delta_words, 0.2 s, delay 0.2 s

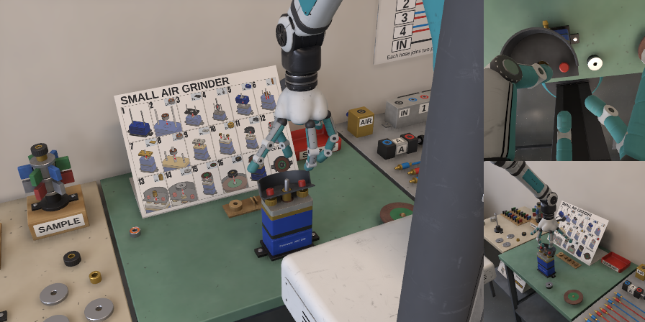R 94 551 896, 2 100 -6, 76 -5 -65, 52, tips 0 -34 146, 113 -37 129, 20 27 147, -20 28 146, -113 -36 129. Base. Camera 775, -3 53 85, 100 5 0

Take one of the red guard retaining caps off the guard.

R down 27 away 1 tipaway 1 cw 6 close 1t500500500i500500500m500500500r500499500l500500500
